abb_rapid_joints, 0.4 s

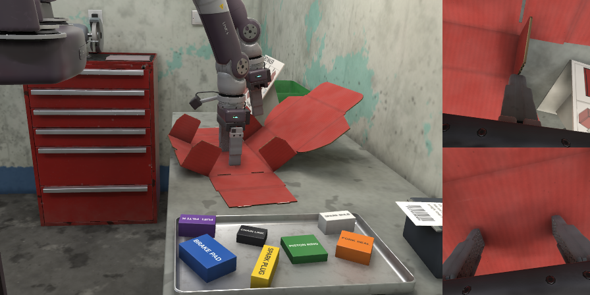R joints -23 63 25 64 0 27 27, 483 -11 15, 0 0 -100, 7 100 0, 94. L joints -9 81 -24 83 -2 29 6, 605 111 92, 18 -1 -98, 7 100 0, 0. Torso joints 877. Base. Camera 163 -927 358, 29 90 -32, 95 -30 3
T_ROB_R: MoveAbsJ [-22.9,62.9,25.2,64.3,-0.1,27.4,26.9], vmax, fine, tool0;
T_ROB_R: g_MoveTo 93.6;
T_ROB_L: MoveAbsJ [-8.6,81.4,-23.9,83.1,-1.9,28.7,6.1], vmax, fine, tool0;
T_ROB_L: g_MoveTo 0.0;
Set_torso [876.8];
Set_base [0.0,0.0,0.0];

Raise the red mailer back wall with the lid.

T_ROB_R: MoveAbsJ [-22.8,63.9,25.2,63.6,-0.1,27.1,26.7], vmax, fine, tool0;
T_ROB_R: g_MoveTo 94.0;
T_ROB_L: MoveAbsJ [-9.3,71.7,-19.9,104.2,-5.5,11.6,10.9], vmax, fine, tool0;
T_ROB_L: g_MoveTo 3.2;
Set_torso [875.8];
Set_base [-0.2,0.0,0.0];
